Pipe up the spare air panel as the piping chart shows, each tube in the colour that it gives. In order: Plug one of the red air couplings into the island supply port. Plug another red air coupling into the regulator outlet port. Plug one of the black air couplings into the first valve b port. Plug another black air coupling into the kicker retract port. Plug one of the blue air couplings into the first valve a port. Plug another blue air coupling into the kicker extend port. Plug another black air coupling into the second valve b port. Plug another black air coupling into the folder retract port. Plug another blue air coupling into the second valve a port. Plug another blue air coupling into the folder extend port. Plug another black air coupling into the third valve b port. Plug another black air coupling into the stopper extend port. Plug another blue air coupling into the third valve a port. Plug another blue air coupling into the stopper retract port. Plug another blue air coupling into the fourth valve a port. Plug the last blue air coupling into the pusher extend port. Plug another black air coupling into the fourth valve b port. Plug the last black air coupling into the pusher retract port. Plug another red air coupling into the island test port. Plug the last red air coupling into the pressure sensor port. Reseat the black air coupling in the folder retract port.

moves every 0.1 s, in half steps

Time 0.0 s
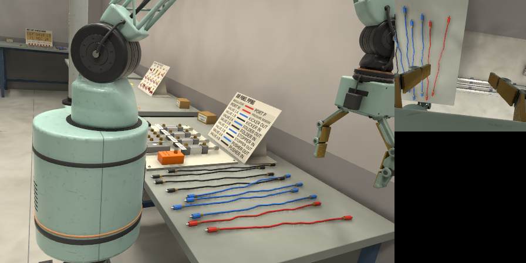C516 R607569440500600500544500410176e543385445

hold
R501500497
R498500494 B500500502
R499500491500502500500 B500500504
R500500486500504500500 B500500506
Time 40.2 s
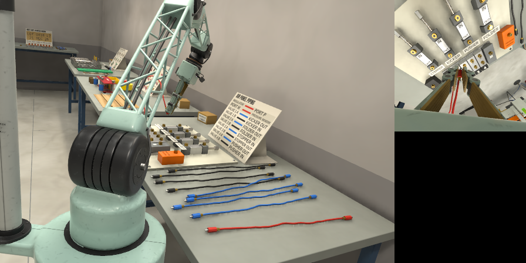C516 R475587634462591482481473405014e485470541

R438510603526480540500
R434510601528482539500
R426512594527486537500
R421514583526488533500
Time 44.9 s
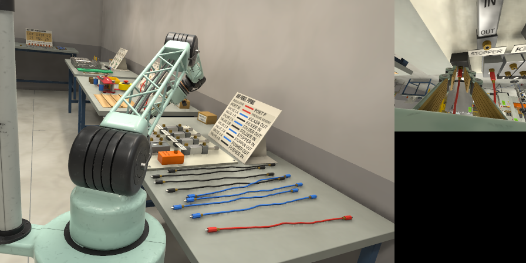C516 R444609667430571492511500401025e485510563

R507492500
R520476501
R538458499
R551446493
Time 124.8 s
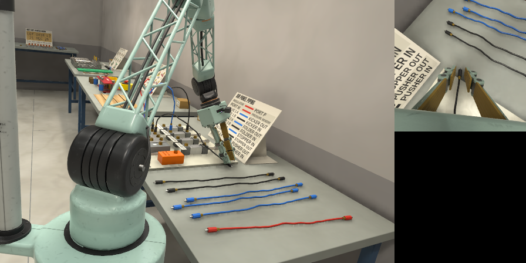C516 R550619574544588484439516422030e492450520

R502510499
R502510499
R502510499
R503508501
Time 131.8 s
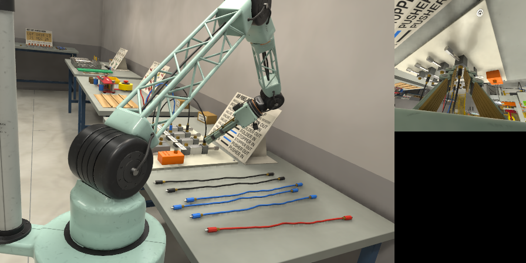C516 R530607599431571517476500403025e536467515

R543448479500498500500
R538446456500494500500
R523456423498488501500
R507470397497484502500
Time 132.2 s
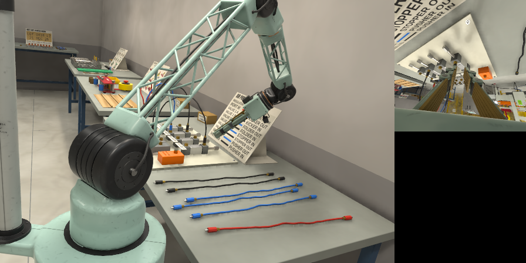C516 R538596589431571515480501402025e538461507

R493484387497482502500
R484492384497478502500
R479494384494474502500
R477496386494474502500
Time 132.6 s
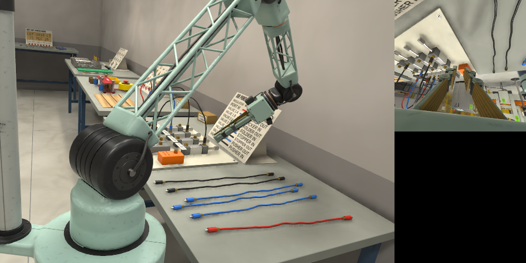C516 R536594567429570507491501400025e537452497

R476498384496474501500
R477500386497472499500
R476500384497472499500
R476498384494472499500
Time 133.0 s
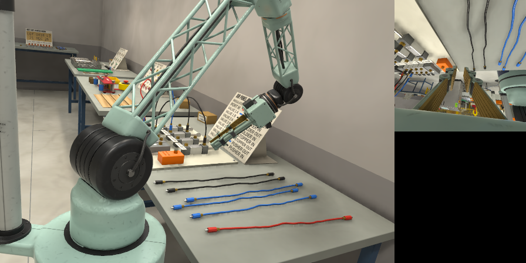C516 R530593539429571494509502400025e534445488

R476496384494472499500
R476500387496472501500
R475504385496472501500
R474510388494472502500
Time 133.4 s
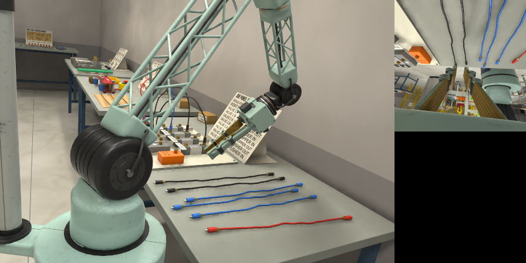C516 R525593514432571482527502404025e531439480

R472520389494474502500
R472538403494478502500
R469554427494482499500
R473566455496484498500
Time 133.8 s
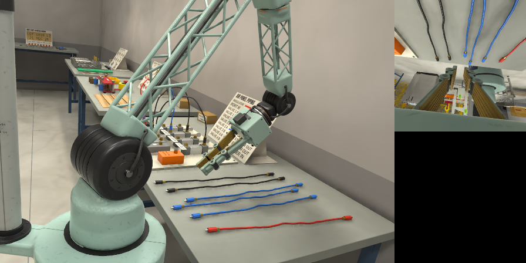C516 R519601493434570472540501408025e532439479

R476566475498488497500
R482560488498492497500
R486546493
R489530495
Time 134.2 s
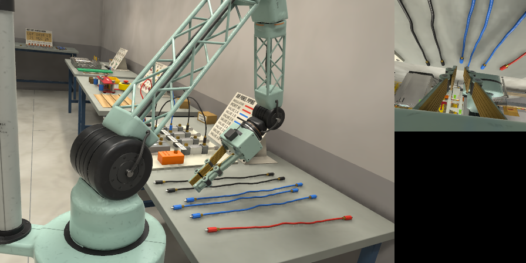C516 R515614489436569468545500411025e537446487

R496512498
hold
hold
hold
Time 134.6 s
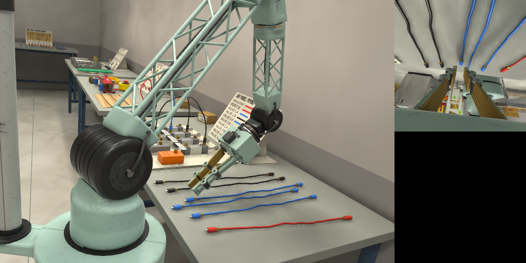C516 R514616489436570468545500411025e537446487

R498502501502500499505
R497506499
R496510501500498500500
R496512501499498498500
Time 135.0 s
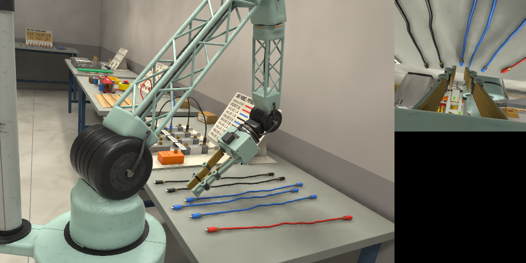C516 R514617489437570468546500411030e537447488

R496510501501498497500
R497508499
R497510499
R497512499
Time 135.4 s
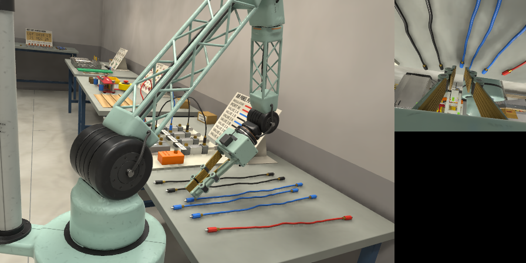C516 R513619489438571467546500411030e537448489

R497510499
R497510499
R496510498
R496510498
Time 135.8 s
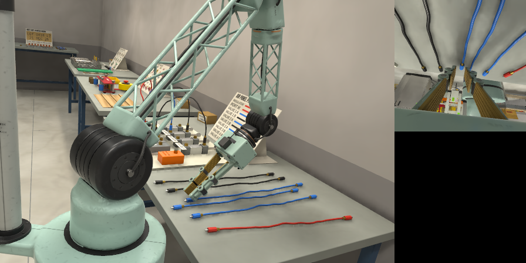C516 R512622489438571467546500411030e538449491

R497510499
R498508501
R500504500
hold
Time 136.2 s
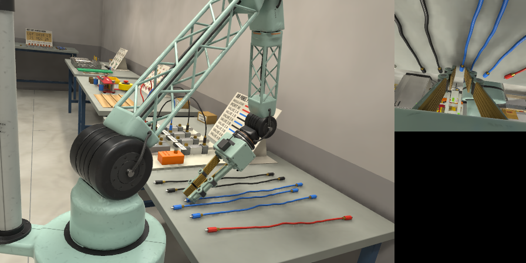C516 R511623488438571467546500411030e539450492

hold
R500500500502500499470
hold
R500500500500500500500
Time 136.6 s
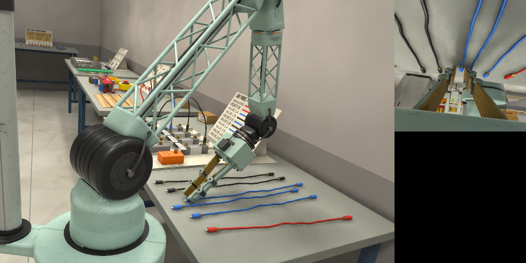C516 R512623488438572468546500411029e539450491

R500500500
hold
hold
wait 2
R500478500
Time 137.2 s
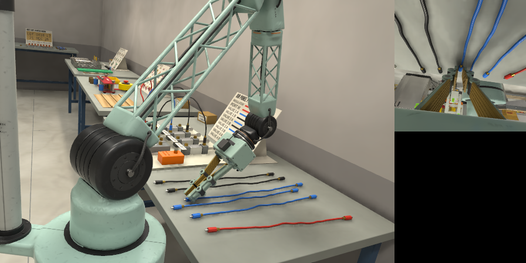C516 R512623488438571467546500411014e539450491

R500454500
R500432500499500498500
R498416501496498498500
R502398503495498496500
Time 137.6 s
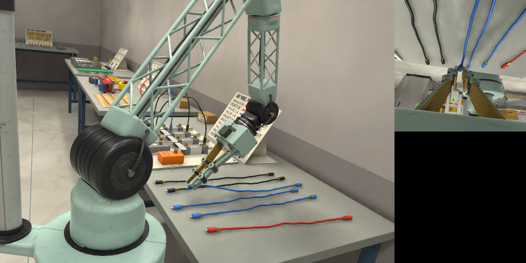C516 R512609489440573467547499412014e529439483

R509386506494498494500
R515382509493500493500
R520384513492502491500
R527384516492502488500
